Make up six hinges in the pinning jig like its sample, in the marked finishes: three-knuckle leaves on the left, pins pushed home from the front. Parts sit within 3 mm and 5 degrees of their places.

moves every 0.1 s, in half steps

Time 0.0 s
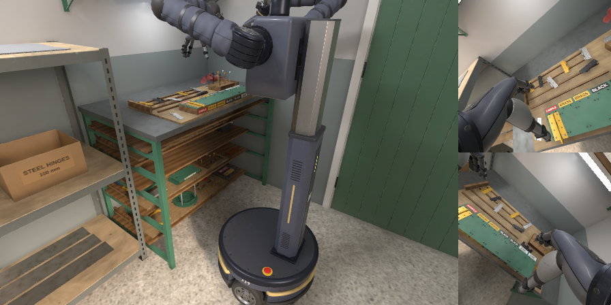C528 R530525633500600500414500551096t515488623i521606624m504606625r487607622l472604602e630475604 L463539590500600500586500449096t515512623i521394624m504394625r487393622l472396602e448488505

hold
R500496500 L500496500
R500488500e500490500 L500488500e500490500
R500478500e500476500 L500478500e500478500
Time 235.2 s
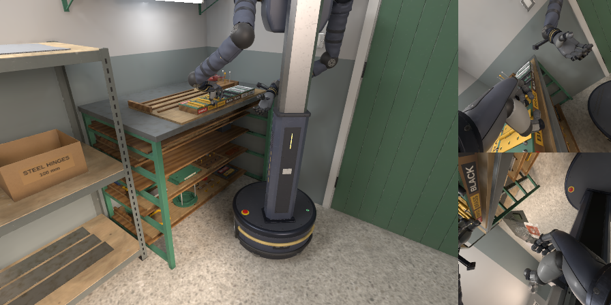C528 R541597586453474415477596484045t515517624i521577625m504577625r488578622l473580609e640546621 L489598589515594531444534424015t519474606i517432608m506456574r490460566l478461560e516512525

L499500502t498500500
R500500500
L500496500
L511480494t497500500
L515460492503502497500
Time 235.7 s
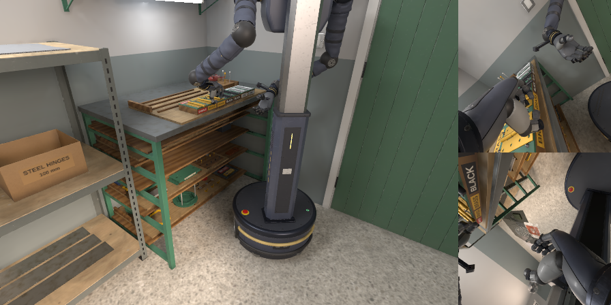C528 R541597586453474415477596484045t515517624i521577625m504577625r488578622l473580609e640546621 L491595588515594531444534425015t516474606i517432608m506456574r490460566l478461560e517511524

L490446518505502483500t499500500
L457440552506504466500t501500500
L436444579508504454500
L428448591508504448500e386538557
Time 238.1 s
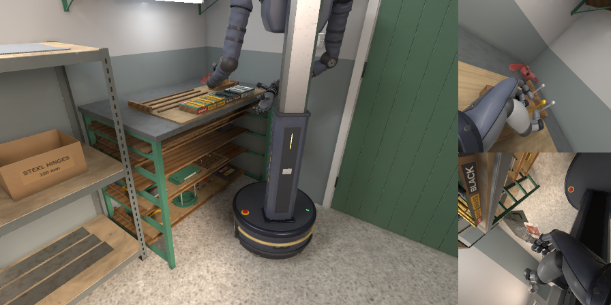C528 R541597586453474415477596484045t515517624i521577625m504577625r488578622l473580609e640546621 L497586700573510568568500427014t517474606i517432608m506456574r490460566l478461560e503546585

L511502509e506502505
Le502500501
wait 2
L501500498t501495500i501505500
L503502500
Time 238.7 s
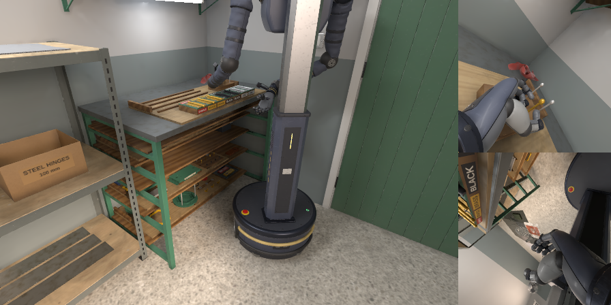C528 R541597586453474415477596484045t515517624i521577625m504577625r488578622l473580609e640546621 L498586701573511568568500427013t517473606i517433608m506456574r490460566l478461560e504547585

Li500505500
L500500500t500498500i500505500
Li501505500
Lt500499500i501505500
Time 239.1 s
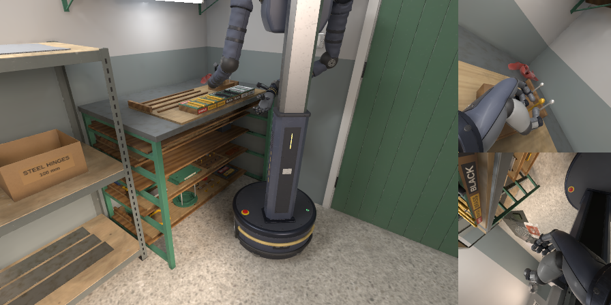C528 R541597586453474415477596484045t515517624i521577625m504577625r488578622l473580609e640546621 L498586701573511568568500427005t518468607i518440608m506456574r490460566l478461560e504547585

Lt500497500i501505500
Lt500496500i500505500
Lt500496500i500505500
Lt500497500i500505500
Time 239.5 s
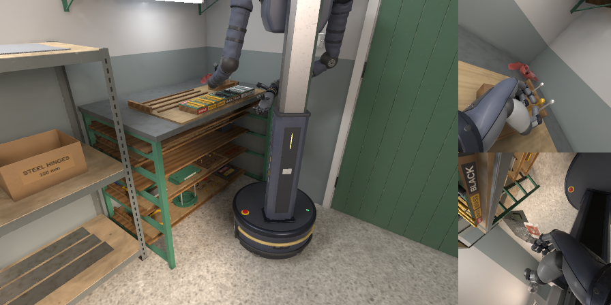C528 R541597586453474415477596484045t515517624i521577625m504577625r488578622l473580609e640546621 L498586701573511568568500427000t518465607i519446608m506456574r490460566l478461560e504547585

Lt500497500
Lt500497500
Lt500501499i500501499
L500494500t500499498i501504497m500500499
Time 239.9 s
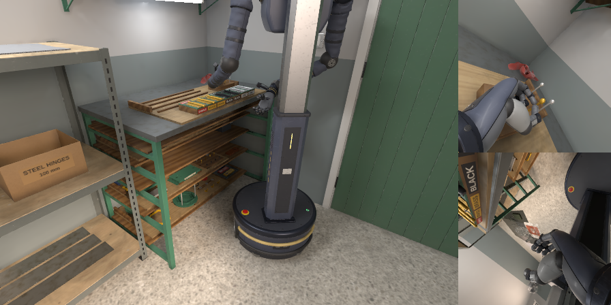C528 R541597585453474415477596484045t515517624i521577625m504577625r488578622l473580609e640546621 L498586701573511568568500427000t518463607i519448609m506456574r490460566l478461560e504547585

L500488500t500497497i501506496m500500497r500499498l501500498
L500480500t500495498r500500497
L500474500t501496498i501504498m500500497l501500497
L502466501m500500497r500500497l501500497
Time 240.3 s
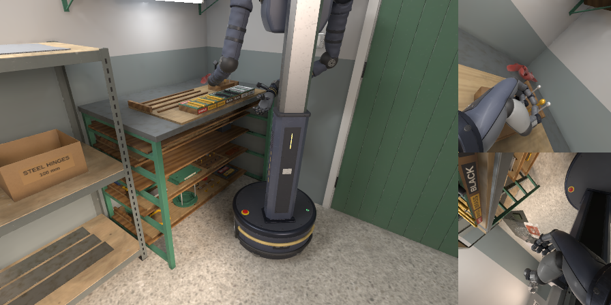C528 R541597586453474415477596484045t515517624i521577625m504577625r488578622l473580609e640546621 L498582701573511568568500427000t518464606i519449608m506456571r490460563l479461558e503546583

L501460498m500500497r500500497
L504450493498502506500t500496498m500500497l500500498
L509444487492504512500t500495498m500500497r500499497l500500498e436470455
L518454470485506524500m500500497l500499498e403452447
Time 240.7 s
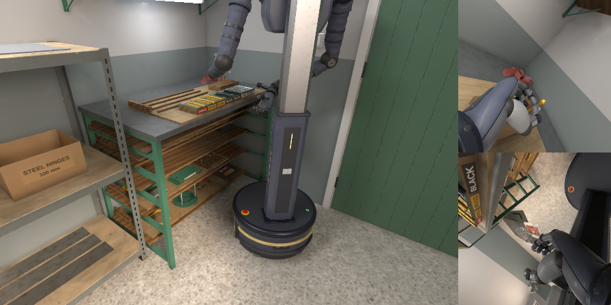C528 R541597586453474415477596484045t515517624i521577625m504577625r488578622l473580609e640546621 L499572700573516566567501426000t518464606i520449608m506456568r490460560l479461555e494542576

L527470454479510533500t501495497i501505497m500500497r500499498l500499498e379428453
L532478445480514538500t501493497i501506496m500500497r500499498l500499498e353400477
L534484437482516542500t501493496i501507495e343376509
L532490427483518544500t501492496i501508495m500499498r500499498l500499499e361366535
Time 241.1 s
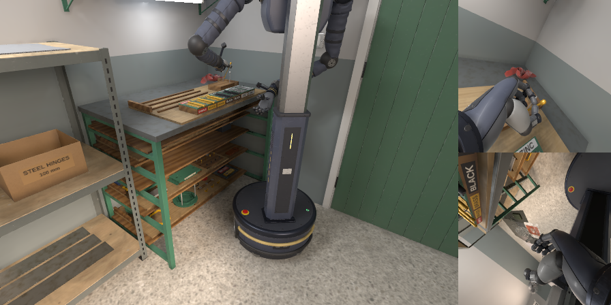C528 R541597585453474415477596484045t515517624i521577625m504577625r488578622l473580609e640546621 L506568687570546555559507420000t518463606i520449608m507456564r490458557l478460552e463521570

L530496414485522548500l500499499e397376535
L529502400486526552500r500499499e432396526
L527508393492528552500l500499499
L525512392498530548500
